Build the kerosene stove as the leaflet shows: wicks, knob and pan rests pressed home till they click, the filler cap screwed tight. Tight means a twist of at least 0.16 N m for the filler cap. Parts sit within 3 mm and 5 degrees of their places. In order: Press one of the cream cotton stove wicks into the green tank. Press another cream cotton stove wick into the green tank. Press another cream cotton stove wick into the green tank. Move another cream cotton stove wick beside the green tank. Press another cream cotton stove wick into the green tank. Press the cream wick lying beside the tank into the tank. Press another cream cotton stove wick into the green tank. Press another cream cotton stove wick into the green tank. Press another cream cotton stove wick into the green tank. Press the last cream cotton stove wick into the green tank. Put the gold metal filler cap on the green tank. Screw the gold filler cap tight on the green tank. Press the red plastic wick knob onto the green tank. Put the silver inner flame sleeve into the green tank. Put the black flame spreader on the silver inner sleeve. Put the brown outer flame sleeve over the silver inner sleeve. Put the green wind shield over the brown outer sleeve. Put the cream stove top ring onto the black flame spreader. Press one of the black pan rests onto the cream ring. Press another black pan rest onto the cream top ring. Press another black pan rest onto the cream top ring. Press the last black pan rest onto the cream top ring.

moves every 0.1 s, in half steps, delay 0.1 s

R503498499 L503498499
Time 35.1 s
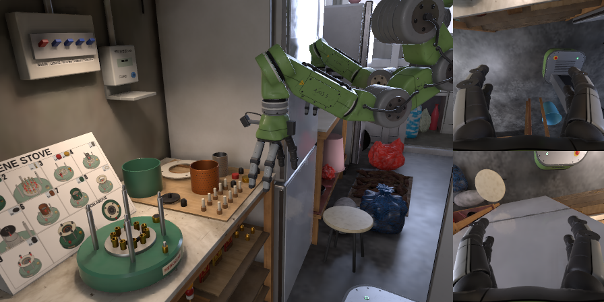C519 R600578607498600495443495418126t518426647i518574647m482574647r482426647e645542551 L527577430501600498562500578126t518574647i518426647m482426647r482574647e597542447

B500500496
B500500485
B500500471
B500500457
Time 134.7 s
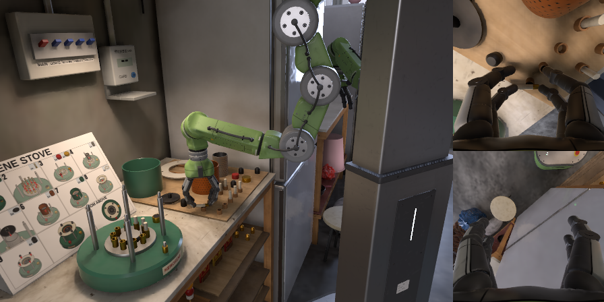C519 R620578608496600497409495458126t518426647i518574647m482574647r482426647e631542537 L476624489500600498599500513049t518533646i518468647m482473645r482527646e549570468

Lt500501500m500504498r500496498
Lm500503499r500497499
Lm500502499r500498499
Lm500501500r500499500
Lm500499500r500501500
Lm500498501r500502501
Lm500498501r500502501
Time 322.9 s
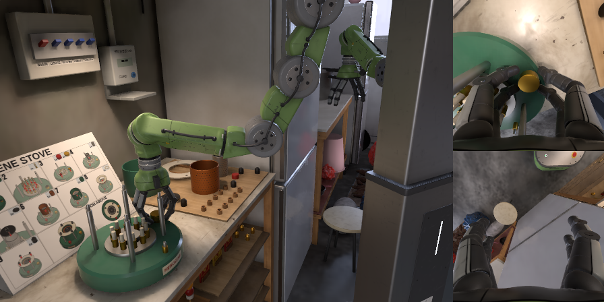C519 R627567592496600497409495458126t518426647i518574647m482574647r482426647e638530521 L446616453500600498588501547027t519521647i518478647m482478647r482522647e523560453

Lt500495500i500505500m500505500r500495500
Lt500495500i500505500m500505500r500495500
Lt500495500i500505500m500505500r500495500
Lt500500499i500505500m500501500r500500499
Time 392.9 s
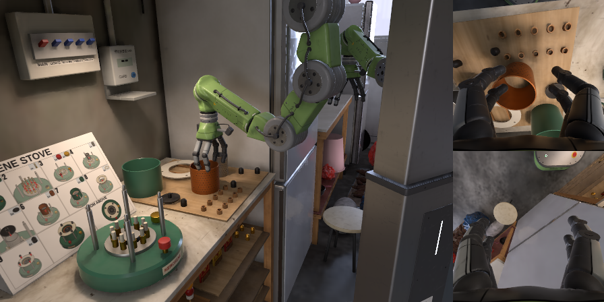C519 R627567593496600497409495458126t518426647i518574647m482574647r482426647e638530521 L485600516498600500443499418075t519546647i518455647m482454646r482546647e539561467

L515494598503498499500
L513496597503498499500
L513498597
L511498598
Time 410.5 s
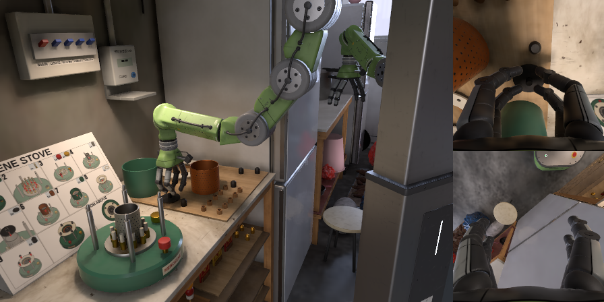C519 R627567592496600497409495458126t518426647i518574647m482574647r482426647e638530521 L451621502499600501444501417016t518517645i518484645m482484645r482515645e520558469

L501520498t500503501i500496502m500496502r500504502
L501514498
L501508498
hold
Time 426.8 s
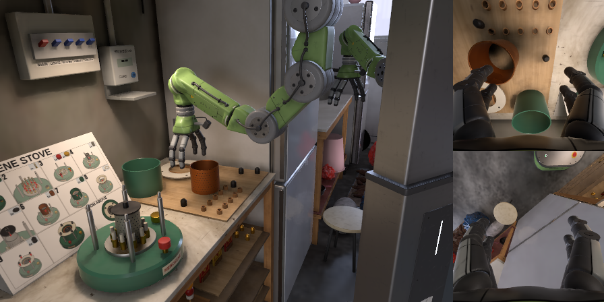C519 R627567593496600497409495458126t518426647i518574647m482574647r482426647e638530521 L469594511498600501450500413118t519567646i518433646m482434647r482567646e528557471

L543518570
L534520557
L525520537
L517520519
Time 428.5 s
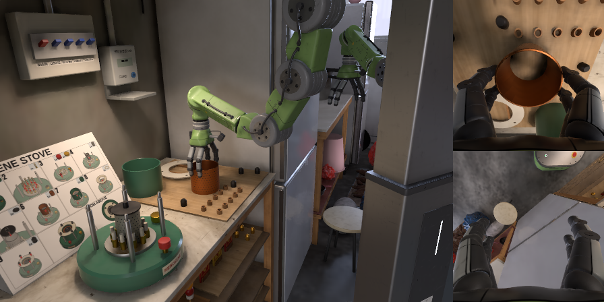C519 R627567593496600497409495458126t518426647i518574647m482574647r482426647e638530521 L477610525499600501450500413099t519559648i518444648m482444648r482556648e531561474

L501502498t500502500i500496499m500495499r500504499
Lm500499500r500501500
Li500501500
hold
Lt500496500i500503500m500503500r500497500
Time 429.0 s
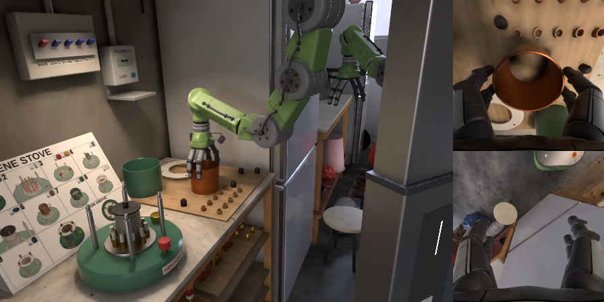C519 R627567593496600497409495458126t518426647i518574647m482574647r482426647e638530521 L477612525499600501450500413112t519564647i518436646m482436647r482564646e532561473

Lt500490500i500508500m500509500r500491500
Lt500489500i500512500m500512500r500488500
Lt500492500i500512500m500512500r500488500
Lt500503501i500504501m500504501r500496501
Lt500495501i500513501m500514501r500487501
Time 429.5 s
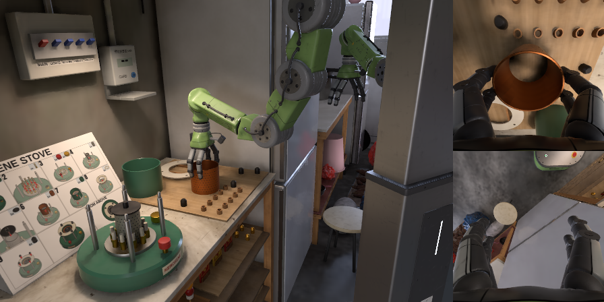C519 R627567593496600497409495458126t518426647i518574647m482574647r482426647e638530521 L477612525499600501450500413097t519557647i518444646m482444646r482556646e532561473

Lt500486501i500524500m500525500r500475500
Lt500483501i500526500m500527500r500471500
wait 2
R501494498 L501494498
R501480498e499482502 L501482498e499482502
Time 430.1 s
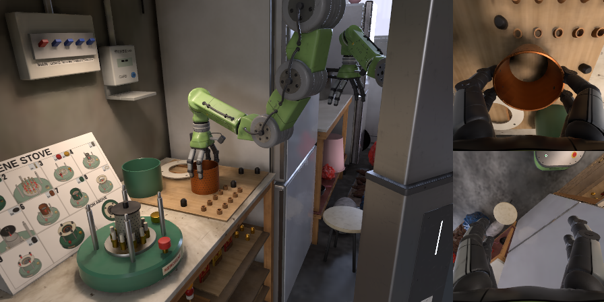C519 R627567593496600497409495458126t518426647i518574647m482574647r482426647e638530521 L477612525498600501450500413094t519556648i518446647m482445647r482555647e532561473

R501464498e499466502 L501464498e499464502
R504454498e499456502 L501452498e499456502
R504454498e499456502 L504452498e499458502
R502462497e499462502 L503458499e499458502
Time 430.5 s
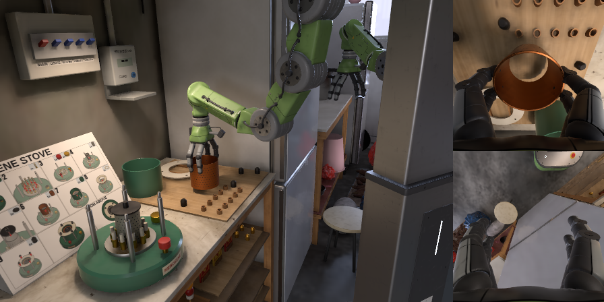C519 R627560593496600497409495458126t518426647i518574647m482574647r482426647e638524521 L477605525499600501450500413094t519556648i518446647m482445647r482555647e532555473

R501476498e499476502 L501474498e499468502
hold
hold
hold
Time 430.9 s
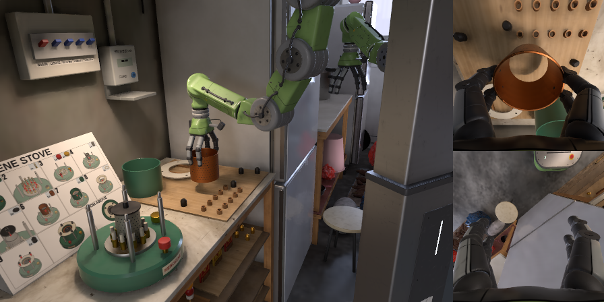C519 R627555593496600497409495458126t518426647i518574647m482574647r482426647e638518521 L477600525499600501450500413094t519556648i518446647m482445647r482555647e532549473

hold
hold
L493484496
L484472496
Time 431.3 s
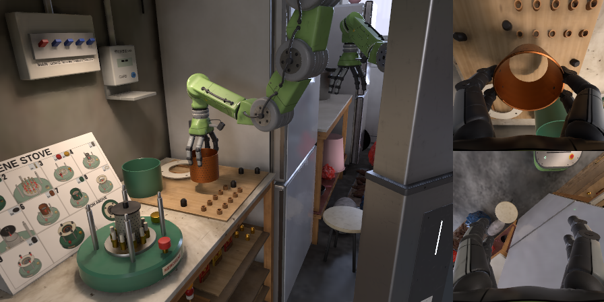C519 R627555593496600497409495458126t518426647i518574647m482574647r482426647e638518521 L477599525499600501450500413094t519556648i518446647m482445647r482555647e532549474

L473460491
L464452486
L456452477
L447456467
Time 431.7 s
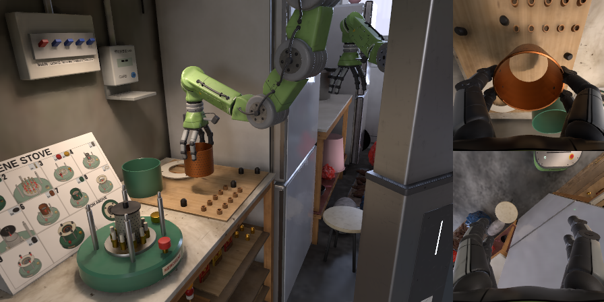C519 R627555593496600497409495458126t518426647i518574647m482574647r482426647e638518521 L470591523498600502450501413094t519556648i518446647m482445647r482555647e526546475

L443462463
L442466460
L443468458
L441468457
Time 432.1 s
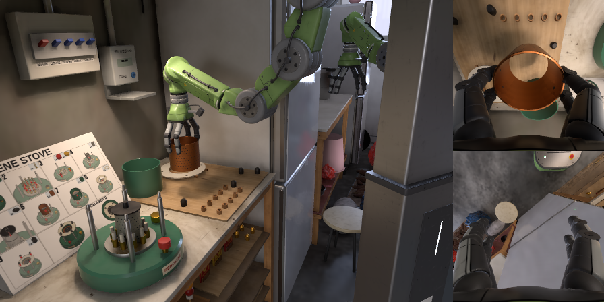C519 R627555593496600497409495458126t518426647i518574647m482574647r482426647e638518521 L459584516499600502450501413094t519556648i518446647m482445647r482555647e520543475

L444466457
L447466451
L455468446
L459468442
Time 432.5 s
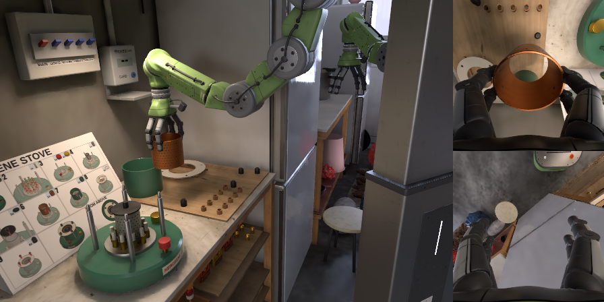C519 R627555593496600497409495458126t518426647i518574647m482574647r482426647e638518521 L445577505499600502450501413094t519556648i518446647m482445647r482555647e510537473

L464468438
L470468436
L472468433
L472470431
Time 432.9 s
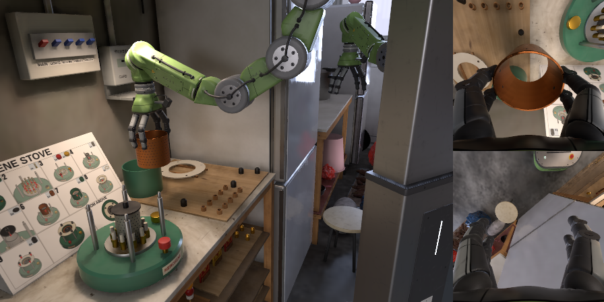C519 R627555592496600497409495458126t518426647i518574647m482574647r482426647e638518521 L437571492499600502450501413094t519556648i518446647m482445647r482555647e505533468

L476474429
L482478427
L488482424
L492488422
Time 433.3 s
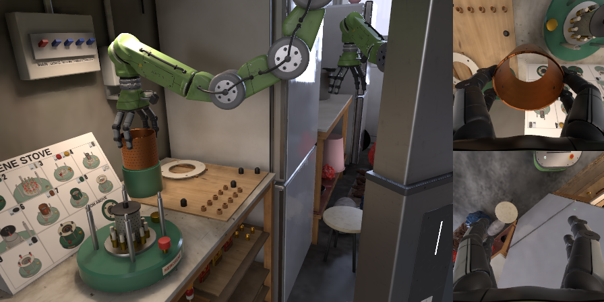C519 R627555592496600497409495458126t518426647i518574647m482574647r482426647e638518521 L432566479499600502450501413094t519556648i518446647m482445647r482555647e503530464

L495492421
L496494422
L498494423
L501494422
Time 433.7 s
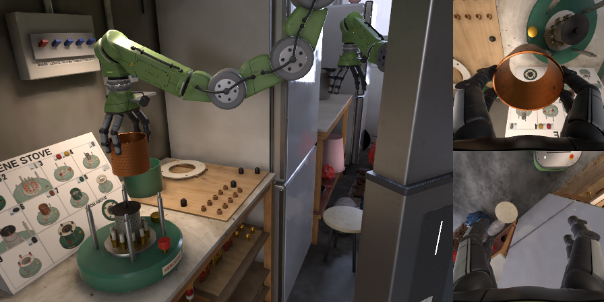C519 R627555592496600497409495458126t518426647i518574647m482574647r482426647e638518521 L430565460499600502450501413094t519556648i518446647m482445647r482555647e502528455

L507498423
L512498422
L517500422
L519502423t499486500i501526499m501526499r501472499
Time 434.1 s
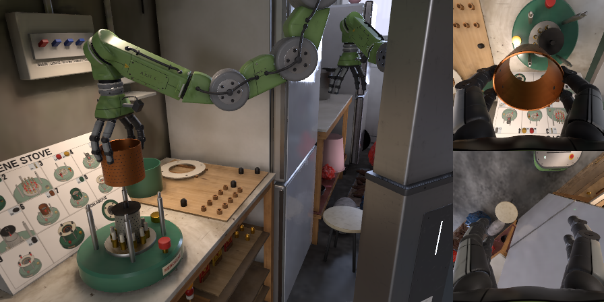C519 R627555592496600497409495458126t518426647i518574647m482574647r482426647e638518521 L431565443499600502450501413094t519556648i518446647m482445647r482555647e503528448

L518502432i501526499m501526499r501472499
L518500444i501526499m501527499r501472499
L516500461i501526499m501527499r501472499
L510500474i501526499m501526499r501472499
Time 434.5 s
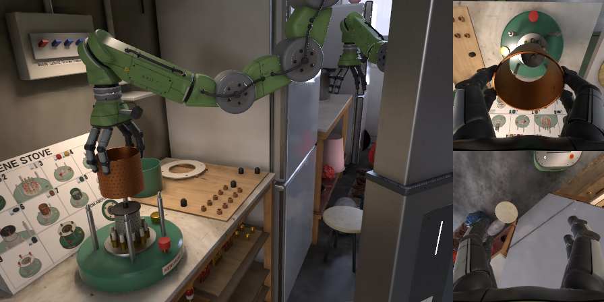C519 R627555592496600497409495458126t518426647i518574647m482574647r482426647e638518521 L435566430498600502450501413094t519556647i518446647m482446647r482555647e505529444

L505498487i501526499m501526499r501472499
Li501526499m501526499r501472499
Li501526499m501526499r501472499
Li501526499m501526499r501472499
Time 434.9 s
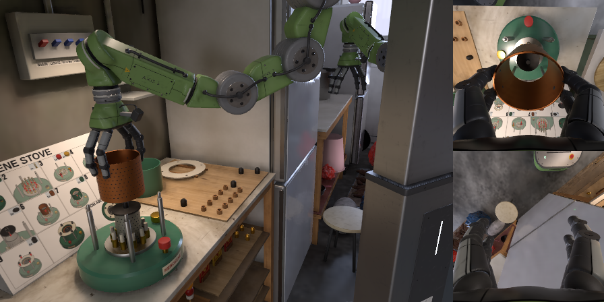C519 R627555593496600497409495458126t518426647i518574647m482574647r482426647e638518522 L435566427499600501450501413094t519556647i518446647m482446647r482555647e506529443

L504500498i501526499m501526499r501472499
L503508499i501526499m501526499r501472499
L504520500i501526499m501526499r501472499
L503532502i501526499m501526499r501472499e508514502
L502542501i501526499m501526499r501472499e508516502
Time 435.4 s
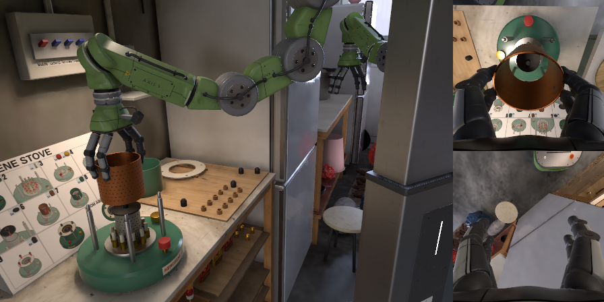C519 R627555592496600497409495458126t518426647i518574647m482574647r482426647e638518521 L435569427499600501450501413094t519556647i518446647m482446647r482555647e506531443

L502546501i501526499m501526499r501472499
L504546500i501526499m501526499r501472499
L503544499i501526499m501526499r501472499
L504544498i501526499m501526499r501472499
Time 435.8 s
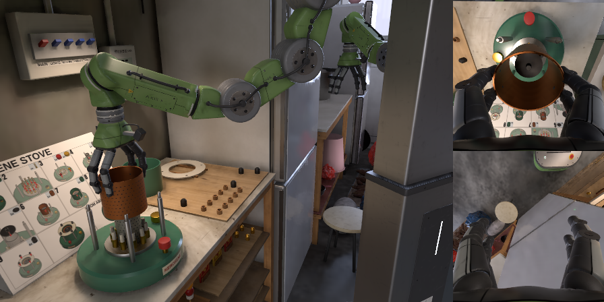C519 R627555592496600497409495458126t518426647i518574647m482574647r482426647e638518522 L435580428499600501450501413094t519555647i518446647m482446647r482555647e508535444

L504534498i502526499m502526499r501472499
L504522500i502526499m502526499r502472499
L504510500i502526499m502526499r502472499
Li502526499m502526499r502472499
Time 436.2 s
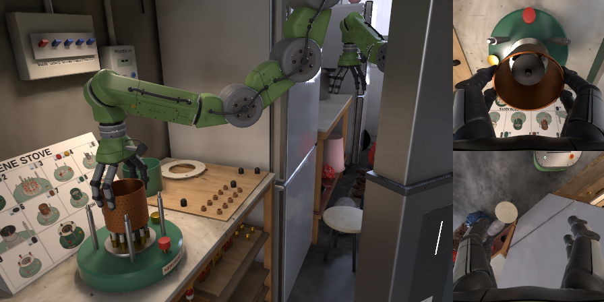C519 R627555592496600497409495458126t518426647i518574647m482574647r482426647e638518521 L435587428499600502450501413094t519555647i518446647m482446647r482555647e509537444

Li502526499m502526499r502472499
Li502526499m502526499r502472499
Li502526499m502526499r502472499
L501502498i502526499m502526499r502472499
L501510498i502526499m502526499r502472499
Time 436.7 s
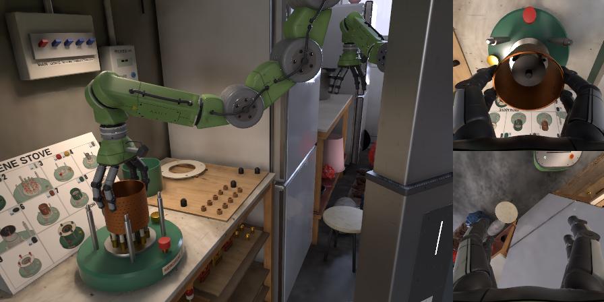C519 R627555592496600497409495458126t518426647i518574647m482574647r482426647e638518521 L435587428499600501450500413094t519555647i518446647m482446647r482555647e509537444

L501516498i502526499m502526499r502472499
L503518499i502526499m502526499r502472499
L504516498i502526499m502526499r502472499
L504514498i502526499m502526499r502472499
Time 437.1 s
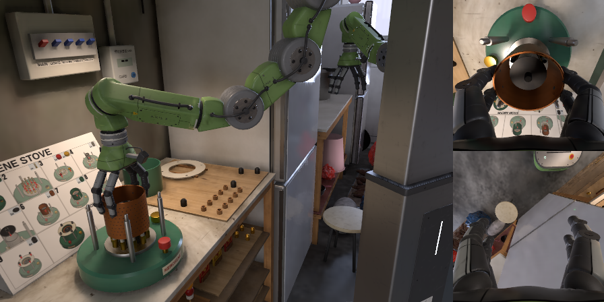C519 R627555592496600497409495458126t518426647i518574647m482574647r482426647e638518522 L435592427499600501450501413094t519555647i518446647m482446647r482555647e509539444

Li502526499m502526499r502472499
L503500499i502526499m502526499r502472499
Li502526499m502526499r502472499
Li502526499m502526499r502472499
L503498499i502526499m502526499r502472499
L503502499i502526499m502526499r502472499
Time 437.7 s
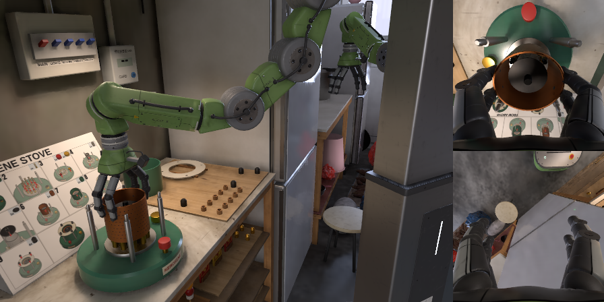C519 R627555592496600497409495458126t518426647i518574647m482574647r482426647e638518522 L435593427499600501450500413094t519555647i518446647m482446647r482555647e509539444

L503506499i502526499m502526499r502472499
L503504499i502526499m502526499r502472499
L503500499i502526499m502526499r502472499
Li502526499m502526499r502472499
